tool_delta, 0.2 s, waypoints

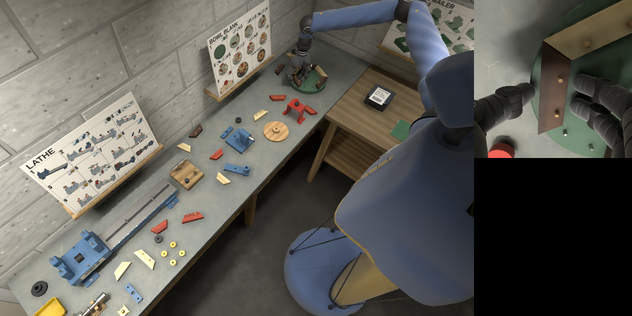R 352 1204 1321, 0 100 -1, 91 0 41, 41, tips 0 -32 176, 15 32 177, -15 31 178. Base. Camera 2106, 0 84 54, 100 0 0

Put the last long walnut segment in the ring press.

R500500500500500500502t500500500i500502501m500500500 B500500500
